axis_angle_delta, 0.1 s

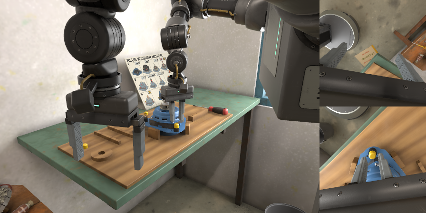R 397 -205 106, 0 0 -100, 76 65 0, 25. L 420 271 205, 0 0 -100, 100 1 0, 110. Base. Camera 219 610 430, 27 -91 -32, -96 -28 -1

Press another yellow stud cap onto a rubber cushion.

right position: 0.0 0.0 0.0; rotation: -0.14 0.80 0.59 0.1
left position: 0.0 0.1 0.0
base: 0.0 0.0 2.9
